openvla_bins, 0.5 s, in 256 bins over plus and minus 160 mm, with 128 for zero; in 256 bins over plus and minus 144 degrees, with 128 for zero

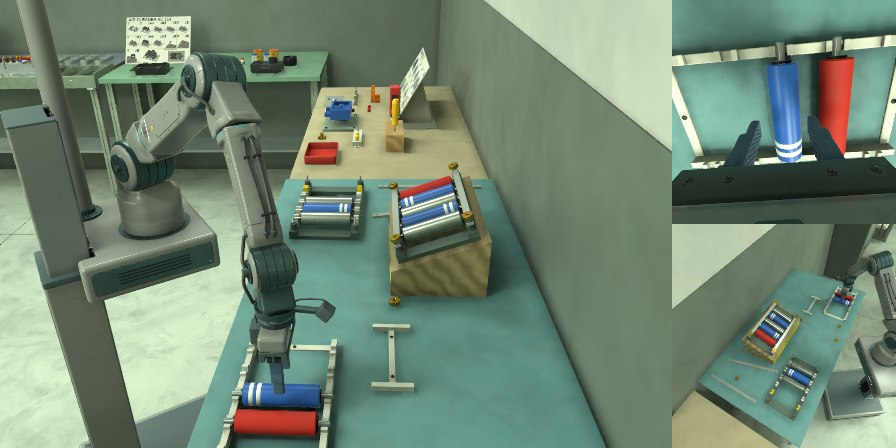R -97 267 1052, 3 89 46, -7 46 -89, 54. Base. Camera 1637, -3 -89 -46

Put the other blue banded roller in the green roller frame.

128 135 130 128 128 128 125 128 128 128
